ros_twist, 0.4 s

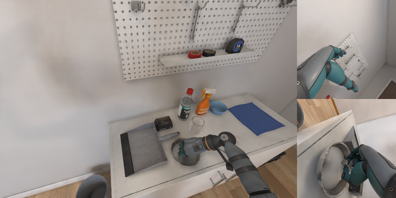R 368 -282 46, 52 6 -85, -10 99 1, 0, tips 17 34 107, 19 55 108, 7 44 66, -10 42 58, -21 40 53. L 323 136 695, 2 -99 17, -92 -8 -39, 96, tips 15 12 123, 21 -106 124, 4 -106 125, -13 -107 122, -28 -104 102. Head -16 41. Camera 135 -24 659, 72 -21 -66, -28 -96 0

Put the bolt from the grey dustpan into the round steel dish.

right_twist: {linear: {x: -0.002, y: 0.000, z: -0.066}, angular: {x: -0.02, y: 0.01, z: 0.00}}
right_gripper: {position: 0.000}
right_thumb: {thumb_x: 0.000, thumb_y: 0.000, thumb_z: 0.000}
right_index: {index_x: 0.000, index_y: 0.000, index_z: 0.000}
right_middle: {middle_x: 0.000, middle_y: 0.000, middle_z: 0.000}
right_ring: {ring_x: 0.000, ring_y: 0.000, ring_z: 0.000}
right_little: {little_x: 0.000, little_y: 0.000, little_z: 0.000}
left_twist: {linear: {x: 0.000, y: 0.000, z: 0.000}, angular: {x: 0.00, y: 0.00, z: 0.00}}
left_gripper: {position: 0.096}
left_thumb: {thumb_x: 0.000, thumb_y: 0.000, thumb_z: 0.000}
left_index: {index_x: 0.000, index_y: 0.000, index_z: 0.000}
left_middle: {middle_x: 0.000, middle_y: 0.000, middle_z: 0.000}
left_ring: {ring_x: 0.000, ring_y: 0.000, ring_z: 0.000}
left_little: {little_x: 0.000, little_y: 0.000, little_z: 0.000}
head: {pan: 0.00, tilt: 0.00}
